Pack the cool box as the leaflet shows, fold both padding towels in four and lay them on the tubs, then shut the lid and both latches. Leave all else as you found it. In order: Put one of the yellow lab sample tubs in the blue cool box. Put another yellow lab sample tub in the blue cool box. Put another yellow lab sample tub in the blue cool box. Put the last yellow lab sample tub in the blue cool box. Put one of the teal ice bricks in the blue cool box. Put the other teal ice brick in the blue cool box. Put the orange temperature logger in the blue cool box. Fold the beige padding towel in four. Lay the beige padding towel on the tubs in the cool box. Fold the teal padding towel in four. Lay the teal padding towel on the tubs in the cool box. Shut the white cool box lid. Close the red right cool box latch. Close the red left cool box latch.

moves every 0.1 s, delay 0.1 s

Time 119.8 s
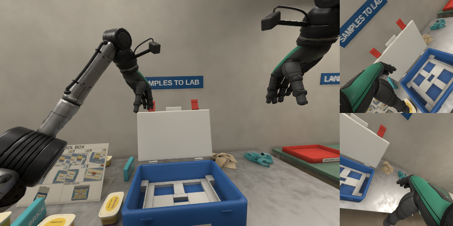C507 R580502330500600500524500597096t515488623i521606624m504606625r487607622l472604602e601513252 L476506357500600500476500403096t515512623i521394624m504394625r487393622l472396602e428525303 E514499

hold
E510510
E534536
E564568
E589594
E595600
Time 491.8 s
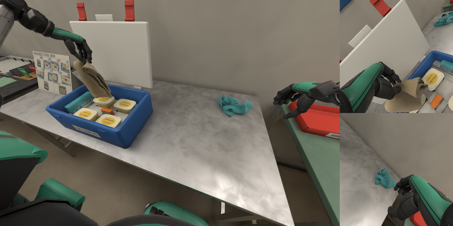C545 R597570324502598517508483598047t515516624i521578625m504577625r488578622l472580609e623550215 L400546387503600503442504419004t513463624i521444626m503444626r487451622l473450609e390533293 E520540

L489507514502486499500
L490511516503487499500
L491514517505488499500
L493514514505490498500
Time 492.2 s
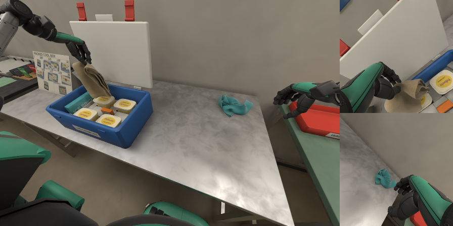C545 R597570324502598517508483598047t515516624i521578625m504577625r488578622l472580609e623550215 L395550394504600507459508409004t512462624i521444626m503444626r487451622l473450609e390534292 E520540

L496511509504493499500
L499506504502496499500
hold
hold
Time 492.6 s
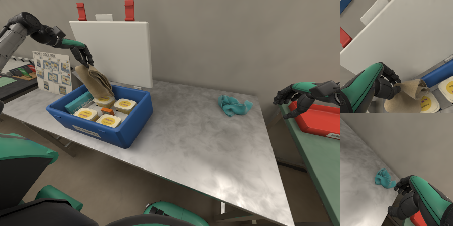C545 R597570324502598517508483598047t515516624i521578625m504577625r488578622l472580609e623550215 L393555398504599512469513406004t511462624i521444626m503444626r487451622l473450609e389536291 E520540

hold
hold
hold
hold
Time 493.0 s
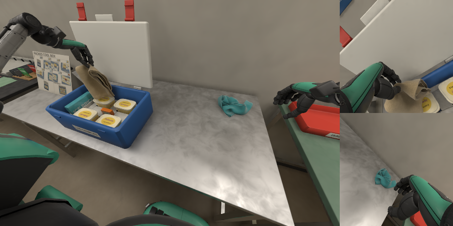C545 R597570324502598517508483598047t515516624i521578625m504577625r488578622l472580609e623550215 L393555398505599512470513406004t511462624i521444626m503444626r487451622l473450609e389536291 E520540

hold
hold
hold
hold
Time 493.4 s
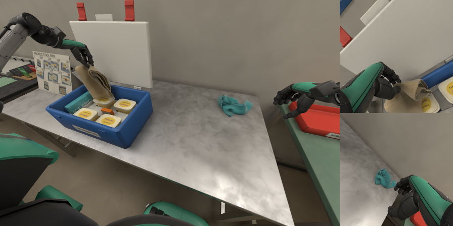C545 R597570324502598517508483598047t515516624i521578625m504577625r488578622l472580609e623550215 L393555398505599512470513406004t511462624i521444626m503444626r487451622l473450609e389536291 E520540

hold
hold
hold
hold
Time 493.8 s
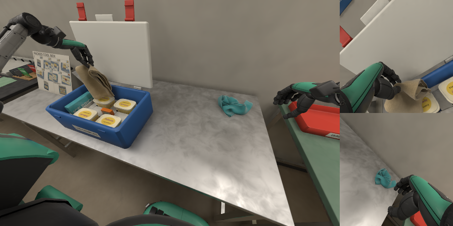C545 R597570324502598517508483598047t515516624i521578625m504577625r488578622l472580609e623550215 L393555398505599512470513406004t511462624i521444626m503444626r487451622l473450609e389536291 E520540

hold
hold
hold
hold
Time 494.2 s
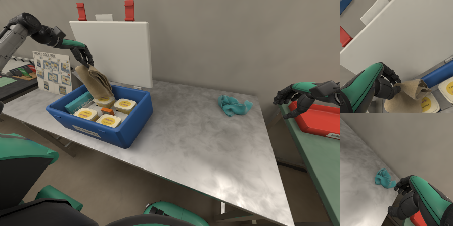C545 R597570324502598517508483598047t515516624i521578625m504577625r488578622l472580609e623550215 L393555398505599512470513406004t511462624i521444626m503444626r487451622l473450609e389536291 E520540

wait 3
L501500503502499500500
L502501507504499499500
L503504510506499498500
L503508511507499498500
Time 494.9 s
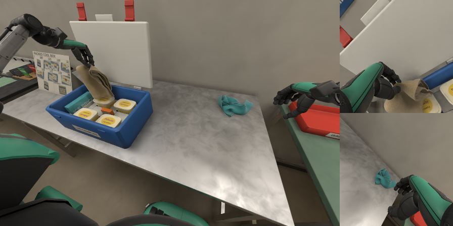C545 R597570324502598517508483598047t515516624i521578625m504577625r488578622l472580609e623550215 L394555400505599515470516406004t511462624i521444626m503443626r487451622l473450609e389536291 E520540

L501513506506499499500
L500516499504499499500
L498517494
L498517492
